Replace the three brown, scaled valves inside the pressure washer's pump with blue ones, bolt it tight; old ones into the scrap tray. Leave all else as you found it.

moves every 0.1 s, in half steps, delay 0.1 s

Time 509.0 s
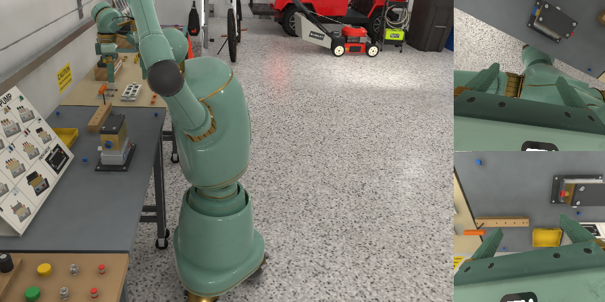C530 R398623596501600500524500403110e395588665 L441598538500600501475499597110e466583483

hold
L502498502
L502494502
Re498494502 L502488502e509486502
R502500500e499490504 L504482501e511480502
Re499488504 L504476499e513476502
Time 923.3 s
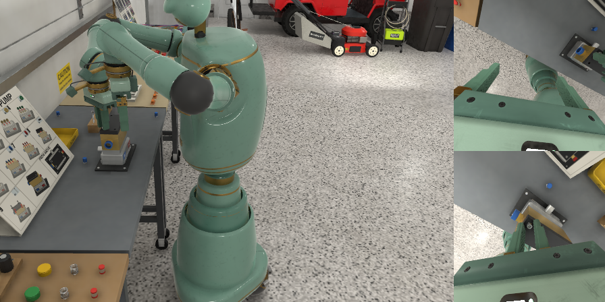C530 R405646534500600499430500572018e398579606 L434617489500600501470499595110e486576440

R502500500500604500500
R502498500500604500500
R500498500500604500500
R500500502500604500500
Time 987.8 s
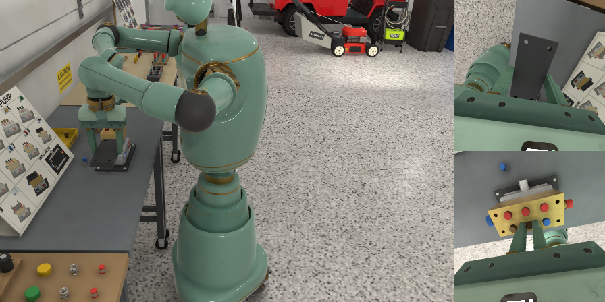C530 R412650549499600499496501600012e393589618 L426634474499600500400499495058e488585437

hold
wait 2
R502498502
R502494502
R500492500
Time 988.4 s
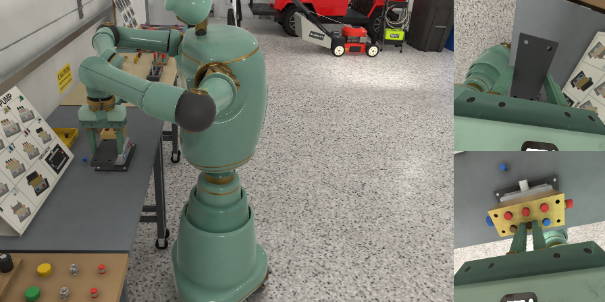C530 R412650548499600500497500600012e393589618 L426634474499600500400499495058e488585437

R500492500
R500492502
R500490502
R500488500
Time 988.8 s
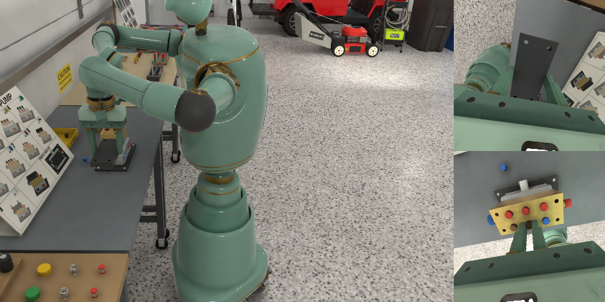C530 R412648549499600500497500600012e393588618 L426634474499600500400499495058e488585437

R500486500
R500486500
R502488500
R502488502
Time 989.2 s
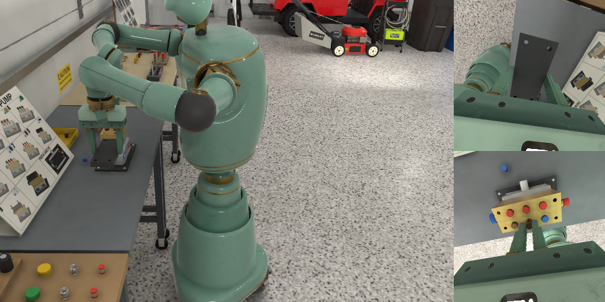C530 R412646548499600500497500600012e393587618 L426634474499600500400499495058e488585437

R502488502
R500488502
R500490500
R500494500
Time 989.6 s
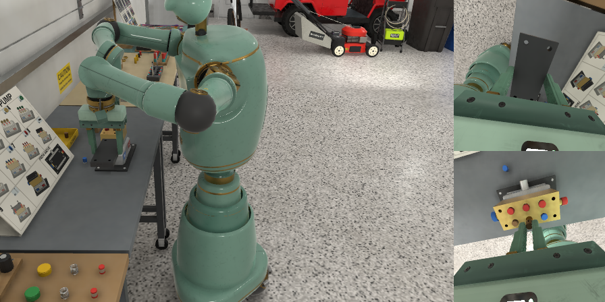C530 R412643549499600500497500600012e393585619 L426634474499600500400499495058e488585437

hold
hold
R491498506
R478498510
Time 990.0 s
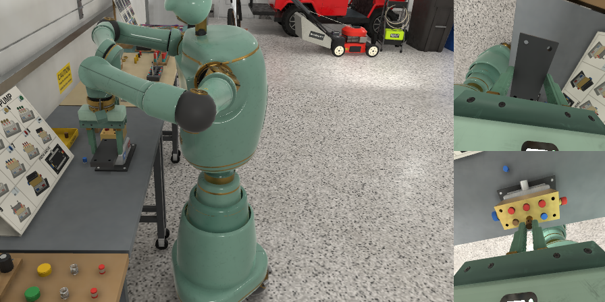C530 R412643549499600500496500600012e393585619 L426634474499600500400499495058e488585437

R459498520
R442498527
R434496529
R432496529
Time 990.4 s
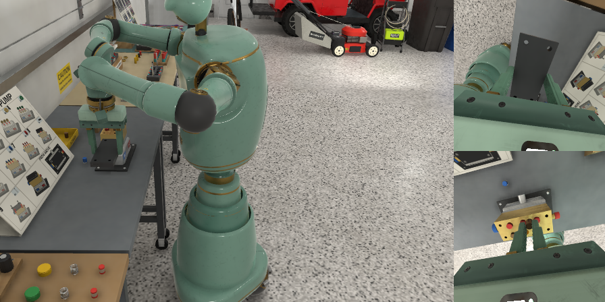C530 R402642553499600500496500600012e393584624 L426634474499600500400499495058e488585437

R432500529
R430508529
R433518531
R437526530
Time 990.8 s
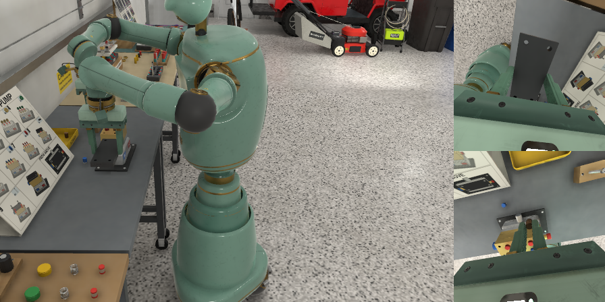C530 R386643560500600500497500600012e393584631 L426634474499600500400499495058e488585437

R438530530
R438532530
R436534528
R438534526
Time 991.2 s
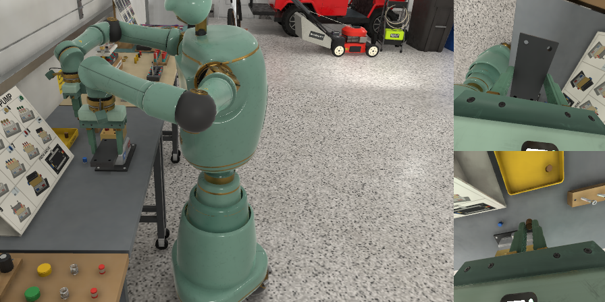C530 R372650566500600500497500600012e392588635 L426634474499600500400499495058e488585437

R437532524
R437532524
R440534526
R440534526
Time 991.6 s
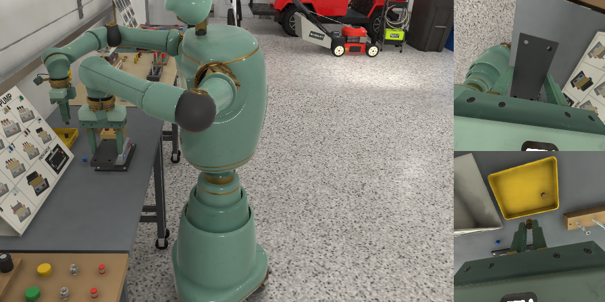C530 R358658572500600500497500600012e392592635 L426634474499600500400499495058e488585437

R444536525
R449540520
R465550511
R484556503
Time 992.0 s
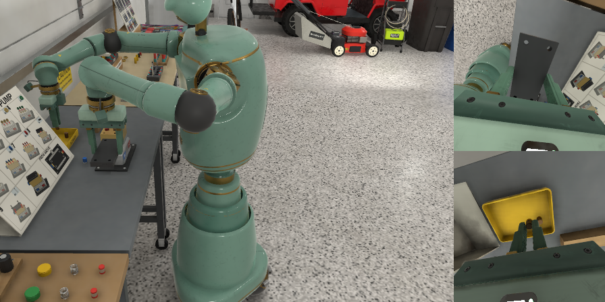C530 R346667577500600500497500600012e391598632 L426634474499600500400499495058e488585437

R496546499
R500530498
R502514500
R502502500
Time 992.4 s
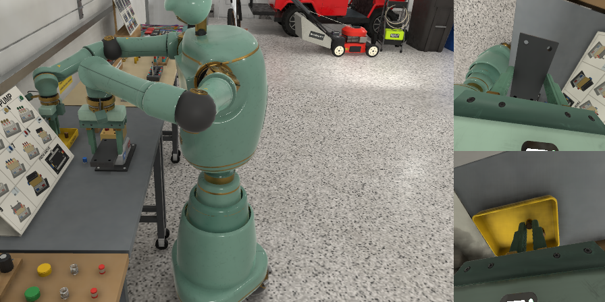C530 R345676577499600500497500600012e391604630 L426634474499600500400499495058e488585437

hold
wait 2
R500500500
R500502500
R500504502
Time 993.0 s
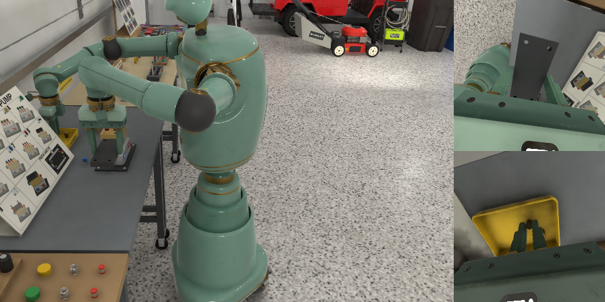C530 R345676576499600500497500600012e391604630 L426634474499600500400499495058e488585437

hold
R500502502
R502502500
R502502500
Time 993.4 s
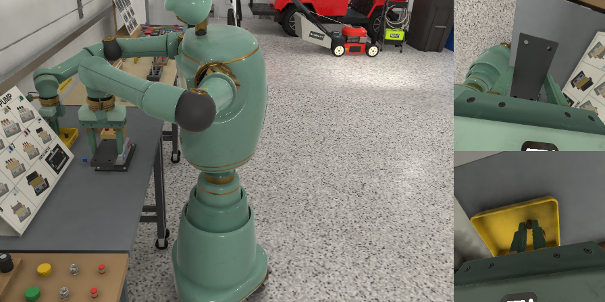C530 R345677577499600500497500600012e391605630 L426634474499600500400499495058e488585437

R500498500
hold
hold
R502500502
hold
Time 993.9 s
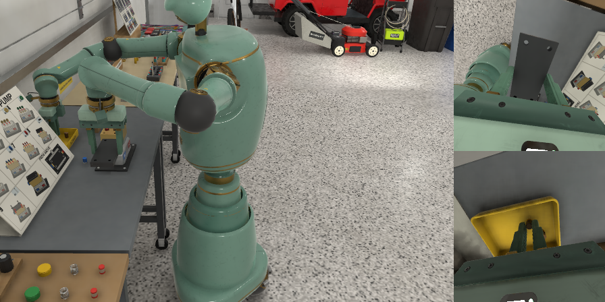C530 R344677576499600500497500600012e391605629 L426634474499600500400499495058e488585437

hold
R500498500500500500515
R502498500500500500514
hold
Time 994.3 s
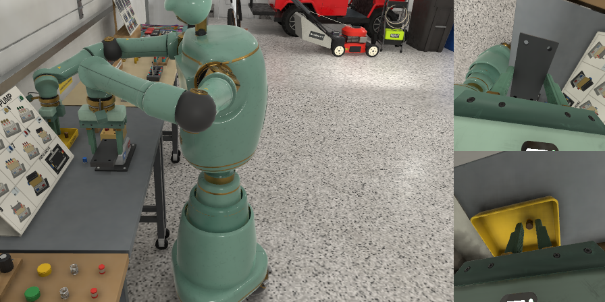C530 R345677576499600500497500600027e391605630 L426634474499600500400499495058e488585437

hold
R500498502
R500490502
R502478502
R506462501
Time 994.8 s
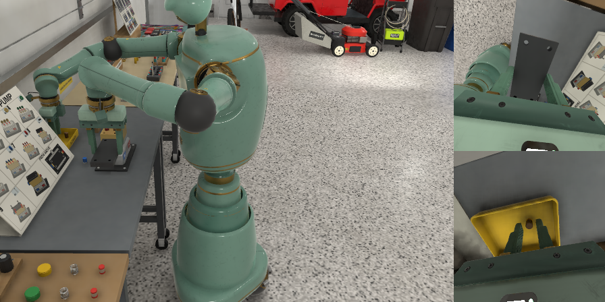C530 R345676577499600500497500600026e391605630 L426634474499600500400499495058e488585437

R514450499
R534456496
R554470494
R566484492
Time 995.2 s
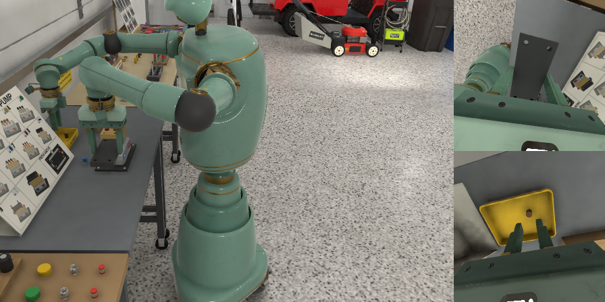C530 R348668576499600500497500600026e391599634 L426634474499600500400499495058e488585437

R570490491
R571490491
R574488492
R571490489502500498500
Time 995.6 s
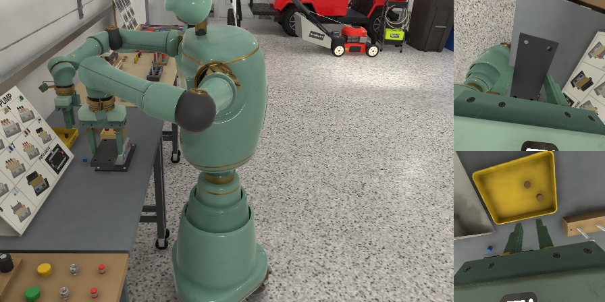C530 R363665574498600500497500600026e392596640 L426634474499600500400499495058e488585437

R566494481
R554498465
R541498447
R529498438
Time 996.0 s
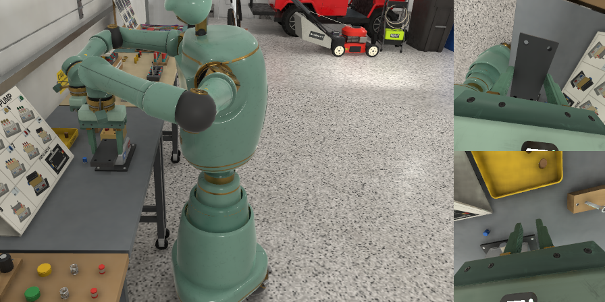C530 R377663569499600500497500600026e392595639 L426634474499600500400499495058e488585437

R522500433
R518506432
R515512430
R511516427
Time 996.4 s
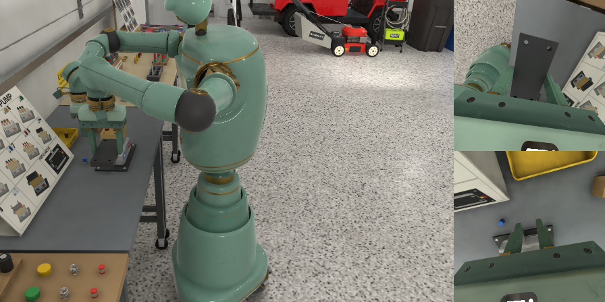C530 R382664555500600501497499600026e391597625 L426634474499600500400499495058e488585437

R507518428
R505524442
R505532460
R502532479
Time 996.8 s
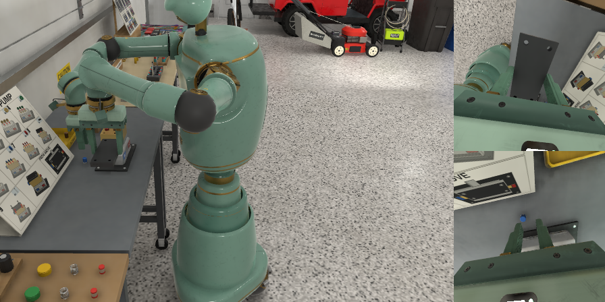C530 R384668540500600501497499600026e394600610 L426634474499600500400499495058e488585437

R501526494
R500516502
R500504502
hold
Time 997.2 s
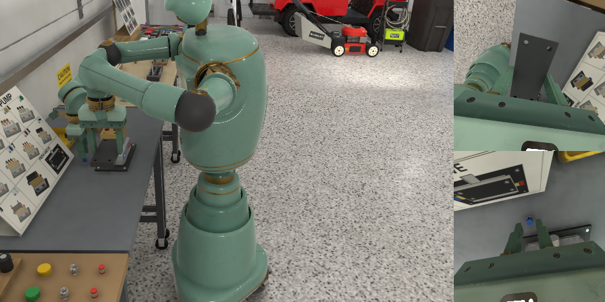C530 R384674537500600501497499600026e395604607 L426634474499600500400499495058e488585437

hold
R502500500500500500503
R502506502
R502510502498502500495
R500508500
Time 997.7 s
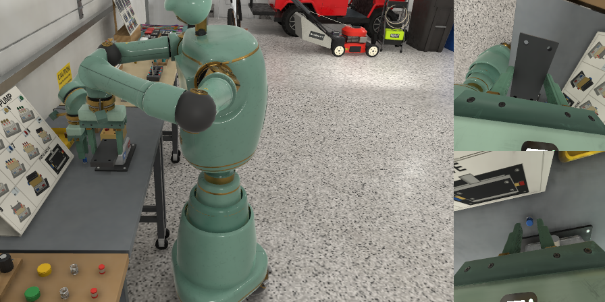C530 R384675537500600500497500600029e395605607 L426634474499600500400499495058e488585437

R500508500
R500508500
R500508500
R500506502
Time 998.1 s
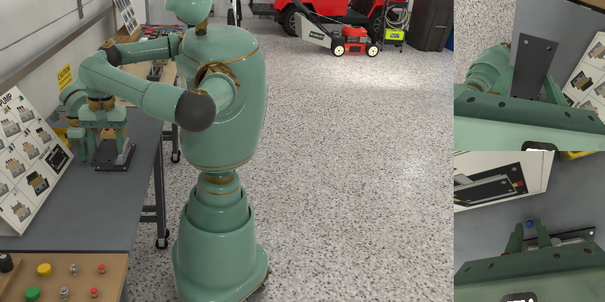C530 R384677537500600500498500600024e395606607 L426634474499600500400499495058e488585437

R502504502
R502502502500500502500
hold
hold
